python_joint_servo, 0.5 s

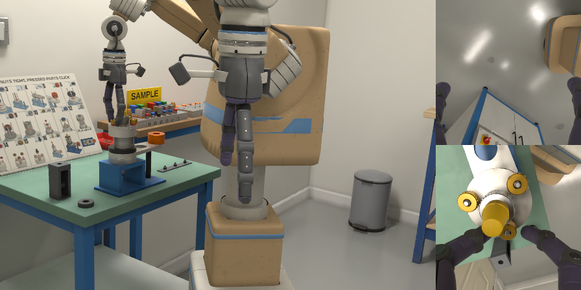R joints 124 12 -106 107 -72 29 70, 345 -116 205, 0 0 -100, -42 91 0, 29, tips 0 -24 146, 0 22 146. L joints 134 22 70 99 84 39 -130, 146 617 285, 0 0 -100, 0 -100 0, 126, tips 0 75 146, 0 -74 147. Torso joints 518. Base. Camera 257 1225 473, -14 -96 -24, -99 13 5
right.servo_j([2.170, 0.203, -1.855, 1.865, -1.249, 0.499, 1.225])
right.gripper.move(0.029)
right.move_thumb(0.000, -0.024, 0.146)
right.move_index(0.000, 0.022, 0.146)
left.servo_j([2.339, 0.378, 1.222, 1.728, 1.461, 0.679, -2.270])
left.gripper.move(0.126)
left.move_thumb(0.000, 0.075, 0.146)
left.move_index(0.000, -0.074, 0.147)
torso.move(0.518)
base.move(0.000, 0.000, 0.000)

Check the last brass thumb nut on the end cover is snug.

right.servo_j([2.346, 0.203, -1.884, 1.838, -1.222, 0.673, 1.271])
right.gripper.move(0.032)
right.move_thumb(0.000, -0.025, 0.146)
right.move_index(0.000, 0.024, 0.146)
left.servo_j([2.335, 0.379, 1.223, 1.731, 1.460, 0.676, -2.273])
torso.move(0.519)
